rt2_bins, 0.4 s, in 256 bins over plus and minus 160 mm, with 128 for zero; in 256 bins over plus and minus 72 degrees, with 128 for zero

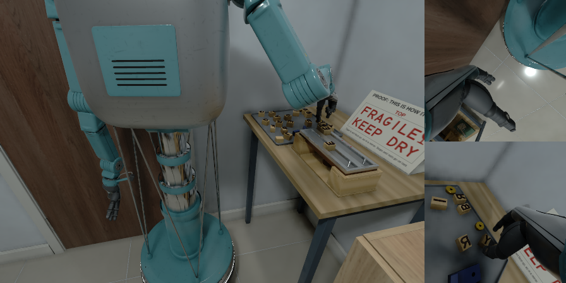R 241 -597 853, 0 0 -100, 57 -82 0, 27, tips 15 18 124, 16 76 126, 6 44 74. L -74 279 542, -82 -3 -57, -54 -29 79, 96, tips 15 12 123, 21 -106 124, 4 -106 125. Base. Camera -648 -204 1268, 85 8 -52, 8 -100 -3

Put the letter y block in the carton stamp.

0 128 127 117 128 128 128 184 128 128 128 128 128 128 128 128 128 128 128 128 128 128 128 0 128 128 128 128 128 128 128 128 128 128 128 128
